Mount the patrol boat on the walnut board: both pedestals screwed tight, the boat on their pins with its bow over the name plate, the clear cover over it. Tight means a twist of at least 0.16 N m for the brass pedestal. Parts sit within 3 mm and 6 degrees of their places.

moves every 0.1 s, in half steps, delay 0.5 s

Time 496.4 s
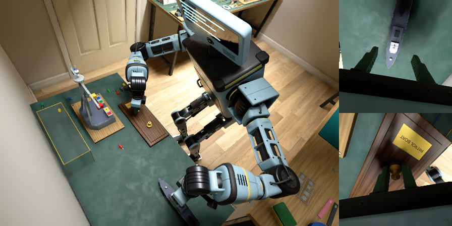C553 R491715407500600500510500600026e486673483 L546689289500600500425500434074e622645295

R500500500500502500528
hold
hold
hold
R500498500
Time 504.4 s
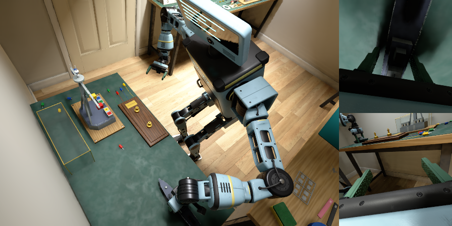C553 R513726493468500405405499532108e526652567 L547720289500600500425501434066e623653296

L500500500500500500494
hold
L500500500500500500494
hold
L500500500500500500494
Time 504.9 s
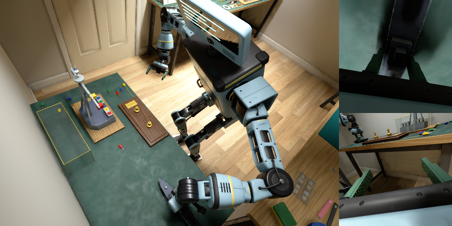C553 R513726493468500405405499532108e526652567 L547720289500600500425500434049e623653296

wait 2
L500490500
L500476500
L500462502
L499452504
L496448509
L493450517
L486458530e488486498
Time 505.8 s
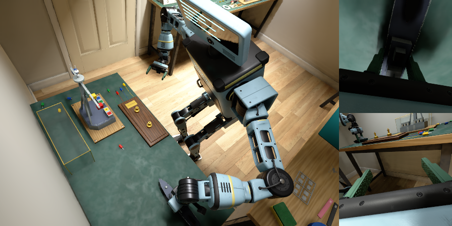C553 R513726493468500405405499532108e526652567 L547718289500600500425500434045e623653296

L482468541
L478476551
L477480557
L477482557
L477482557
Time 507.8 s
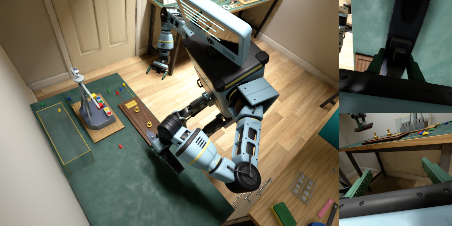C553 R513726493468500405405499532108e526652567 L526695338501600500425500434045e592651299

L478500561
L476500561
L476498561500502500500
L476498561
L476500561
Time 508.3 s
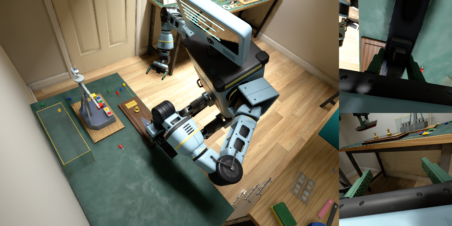C553 R513726493468500405405499532108e526652567 L519695356500600500424500435045e578653305

L477502559
L475502558
L473504558
L471506556500502500500
L472510550
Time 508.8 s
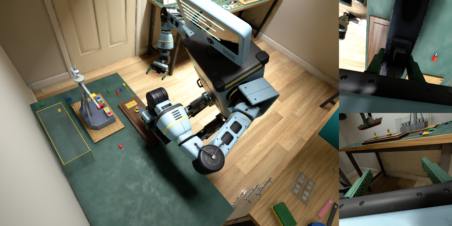C553 R513726493468500405405499532108e526652567 L512695373500600501423500436045e564653314

L472512542
L478512530
L484508521
L492504511
L497500504
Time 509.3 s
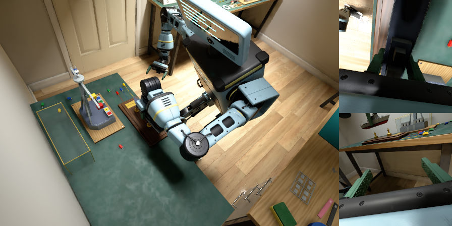C553 R513726493468500405405499532108e526652567 L505697389500600500423500436045e551654326

hold
hold
hold
L500500498
L500502498
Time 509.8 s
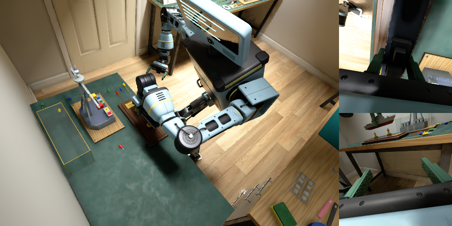C553 R513726493468500405405499532108e526652567 L500699395500600500423500436045e546655334

L502504500
L502504500
L500504500
L500504500
L502504500
L502504500
L500506500
L500506500
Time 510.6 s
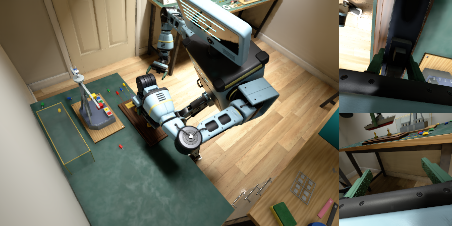C553 R513726493468500405405499532108e526652567 L500700395500600500423500436045e546655333

L500504500
L500504500
L500504500
L500506500
L500506500
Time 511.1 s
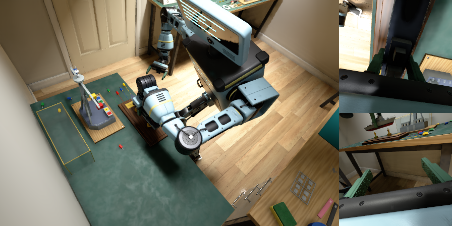C553 R513726493468500405405499532108e526652567 L501701395500600500423500436045e547656333

L500504498
L500504498
L502504500
L500504502
L500504500
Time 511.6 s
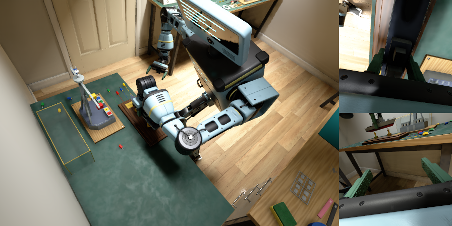C553 R513726493468500405405499532108e526652567 L500703395500600501423500436045e547657333

L500506500
L500506500
L500504500
L500504500
L500504500
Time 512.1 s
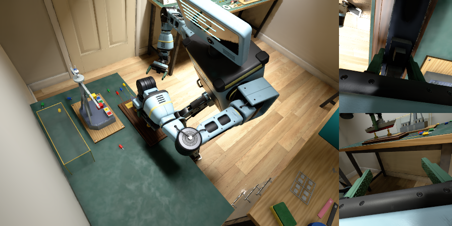C553 R513726493468500405405499532108e526652567 L501704395500600500423500436045e547658333

L500504500
hold
L500500500
hold
hold
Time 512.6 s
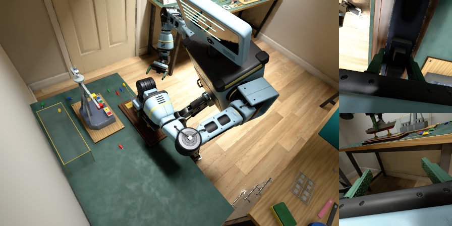C553 R513726493468500405405499532108e526652567 L501706395500600500423500436045e547658333

hold
hold
hold
L500500500500500500525
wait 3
L500498500500500500506
L500488500
L500474498500500500506
L500458498
L500446498500500500506
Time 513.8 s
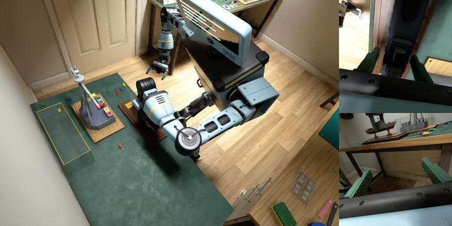C553 R513726493468500405405499532108e526652567 L501706395500600500423500436068e547658334

L500436500e494460501
L502430498500500500506e497440495
L503432496e499432496
L506436489500500500506e506428491
L514448470e519452473
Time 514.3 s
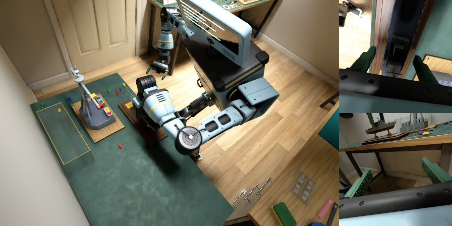C553 R513726493468500405405499532108e526652567 L501700395500600500423500436082e546656333

L521462451500500500507e527474464
L526478440
L526486436500500500503
L527496434
L525498433
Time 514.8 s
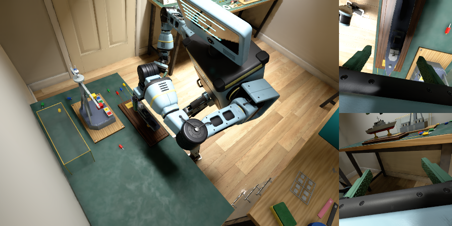C553 R513726493468500405405499532108e526652567 L501682394500600500423500436100e546640332

L525500433
L527500434
L527502434
L525502433
L525500431
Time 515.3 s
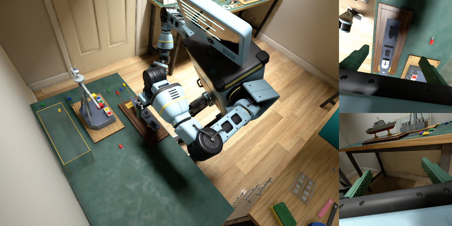C553 R513726493468500405405499532108e526652567 L508676378499600500423500436110e557637319

L527500434
L527500434
L525498433e556494474
L524498437e553496477
L520500445
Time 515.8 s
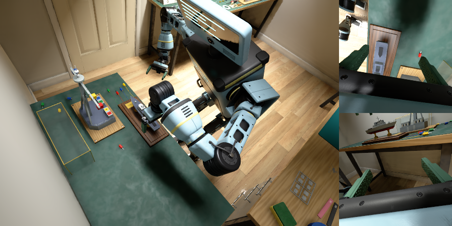C553 R513726493468500405405499532108e526652567 L516676359500600500423500436110e571639308

L516502456
L511500472
L505500485
hold
L500500500
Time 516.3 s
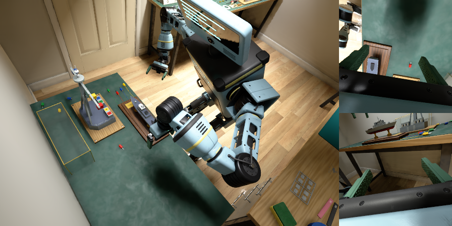C553 R513726493468500405405499532108e525652567 L523676341500600500423500436110e586639300

hold
B501500500
B509500500
B523500500
B538500500
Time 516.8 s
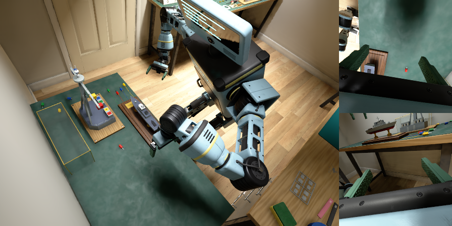C553 R513726493468500405405499532108e525652567 L525676334500600500423500436110e592640299

B549500500
B554500500
B552500500
B545500501
B533500501
B516500500
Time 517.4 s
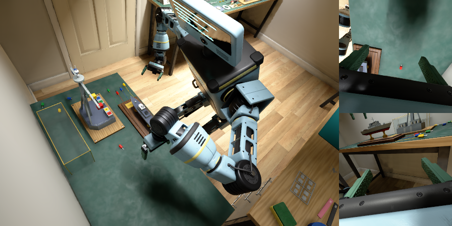C553 R502726489468500405405499532108e517652563 L515676329500600500423500436110e583640295

hold
hold
hold
hold
hold
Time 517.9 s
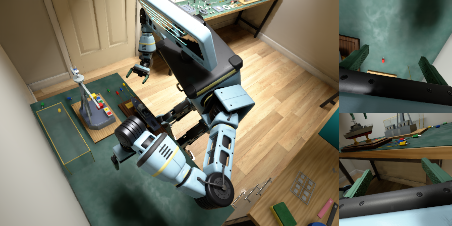C553 R479726478468500405405500532108e493652552 L492677319500600500423500436110e560640284

hold
L500500500
L492500500502500502500
L481502503504500503500
L471502505507500505500
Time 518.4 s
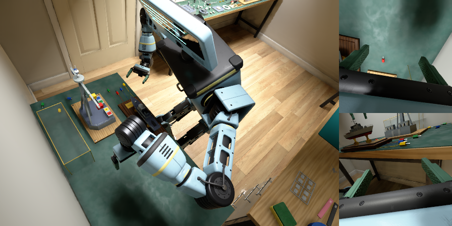C553 R480726479468500405405499532108e493652552 L493676319500600500423500436110e559640284

L460502505509500508500
L455502504511500508500
L452502505511500508500
L448502507512500510500
L448502507512500510500
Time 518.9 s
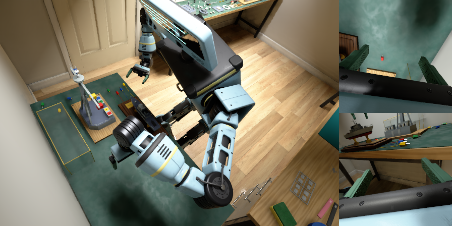C553 R480726479468500405405499532108e493652552 L490676320498600502423500436110e558640284

L448500505510500510500
L446500504510500510500
L446502506512500510500
L448504507512500510500
L448502507512500510500
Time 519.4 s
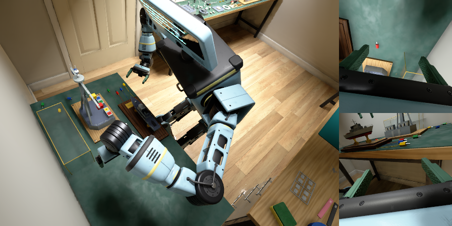C553 R480726479468500405405499532108e493652552 L477677321490599513423501436110e553642286

L448500505510500510500
L450502505510500510500
L450502507512500510500
L454502506510500510500
L458500504509500508500
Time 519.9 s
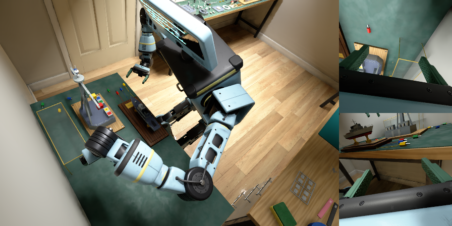C553 R480726479468500405405499532108e493652552 L463677322481595524423501436110e546645289

L467500502507498507500
L477502502505498505500
hold
L496500499
hold
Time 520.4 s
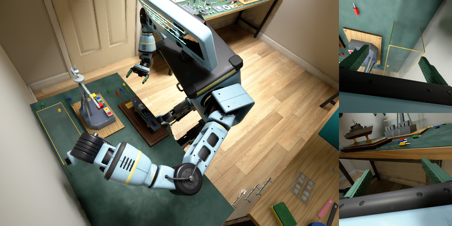C553 R480726479468500405405499532108e493652552 L449678324473590533423500437110e539647293

hold
L495502505
L488502512
L480504519
L475506524
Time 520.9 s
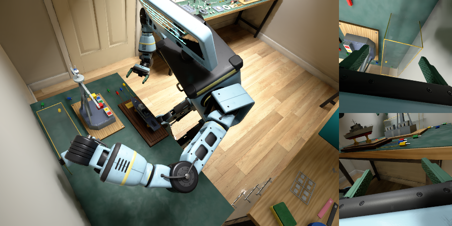C553 R480726479468500405405499532108e493652552 L445678324470588536423500436110e536648295

L471508527
L468508531
L467510533
L467510533
L467508533
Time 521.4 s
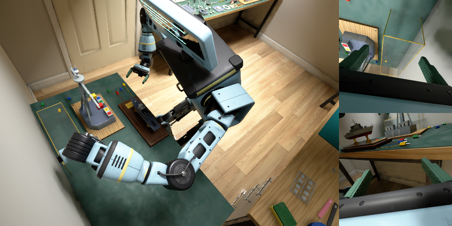C553 R480726479468500405405499532108e493652552 L442678327470588536423500436110e533648297

L467506535500502502500
L467506533
L468508531500500500500
L468508531
L465508532
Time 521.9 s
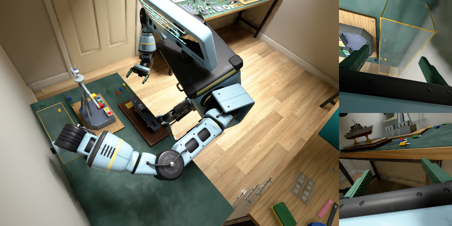C553 R480726479468500405405499532108e493652552 L433681335470589536423500436110e525648304

L465510532
L470510531
L472512527
L475514524
L482512519
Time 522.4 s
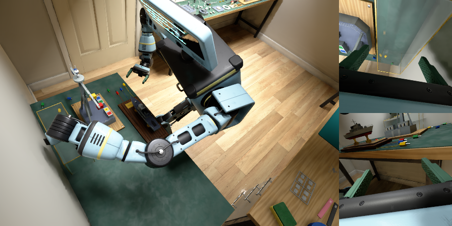C553 R480726479468500405405499532108e493652552 L424683344471588536423500437110e516648314

L487508514
hold
L498502502
hold
hold
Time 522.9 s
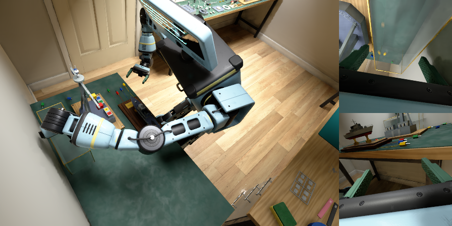C553 R480726479468500405405499532108e493652552 L416686352471588536423500437110e509647326

hold
L500502500
L500504500
L500506500
L500508500
L500508500
L500510500
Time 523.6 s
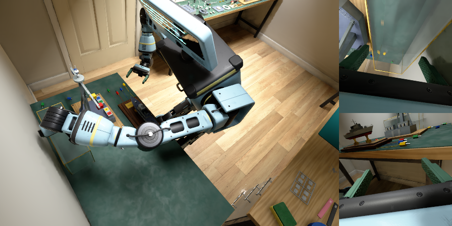C553 R480726479468500405405499532108e493652552 L415687353470588536423500437110e507647329

L500510500
L500510500
L500510500
L500510500
L500510500
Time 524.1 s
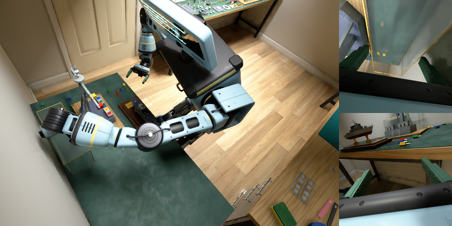C553 R480726479468500405405499532108e493652552 L415689353470588536423500437110e508648329

L500512500
L500512500
L500510500
L500510500
L500510500
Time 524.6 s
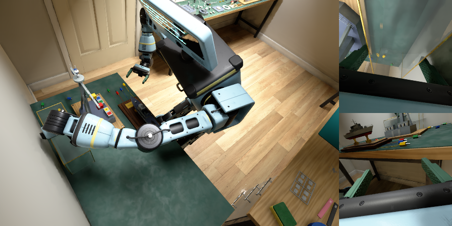C553 R480726479468500405405499532108e493652552 L414692353470588536423500437110e508649329

L500510500
L500510500
L500510500
L500510500
L500508500
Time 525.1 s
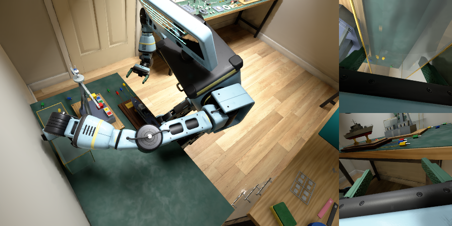C553 R480726479468500405405499532108e493652552 L415695353470588536423500437110e508651329

L500508500
L500506500
L500504500
L500502500
hold
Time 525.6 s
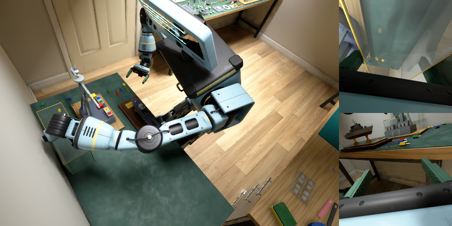C553 R480726479468500405405499532108e493652552 L415698353470588536423500437110e508652329

hold
hold
L500500500500500500460
L500500500500500500460
L500500500500500500460
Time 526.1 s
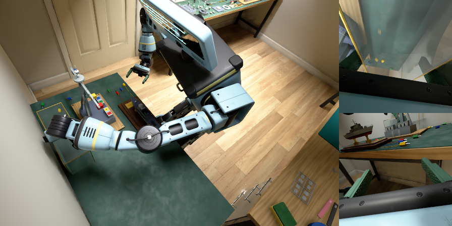C553 R480726479468500405405499532108e493652552 L415699353470588536423500437110e508653329

L500500500500500500490
L500500500500500500490
L500500500500500500490
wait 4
L502490500
L504480501
L504466501
L506458501
L516458491
L524466480
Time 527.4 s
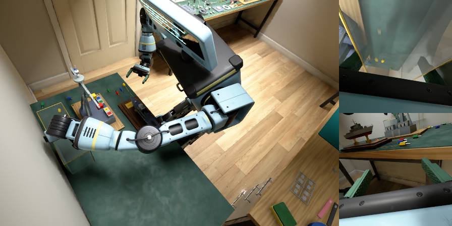C553 R480726479468500405405499532108e493652552 L415699353470588536423500437106e508653329

L534476470
L536484468
L539488465
L539488465
L539488465e533494455
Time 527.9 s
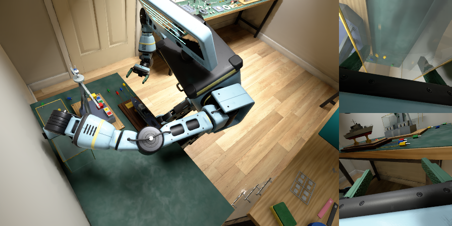C553 R480726479468500405405499532108e493652552 L416692353470588536423500437106e509650326

L539488465
L538488462
L538488460
L538488462
L538488462
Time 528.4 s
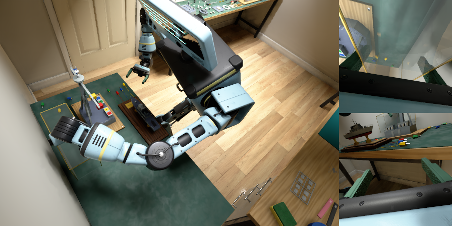C553 R480726479468500405405499532108e493652552 L427687344470588536423500436106e518650312

L536488462
L536486462
L538488462
L538488462
L536490462
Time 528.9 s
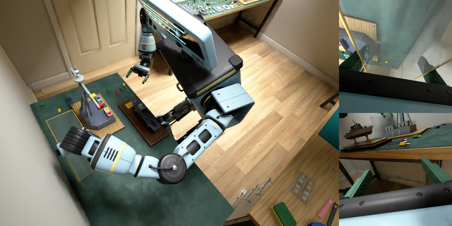C553 R480726479468500405405499532108e493652552 L436685335470588536423500437106e528650301

L536488462
L538488462
L538486462
L538488462
L538488462
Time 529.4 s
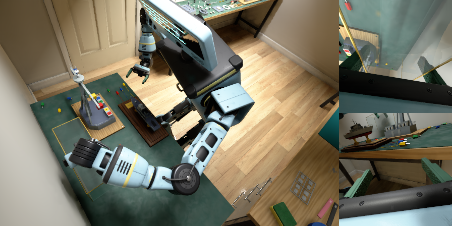C553 R480726479468500405405499532108e493652552 L447682323470588536423500437106e539650294

L535490466
L530490469
L525492476
L517494483
hold
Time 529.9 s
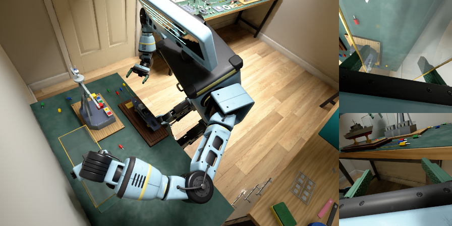C553 R480726479468500405405499532108e493652552 L456680314470588536423500437106e549649288

L502498498
hold
hold
B498500500
B490500500
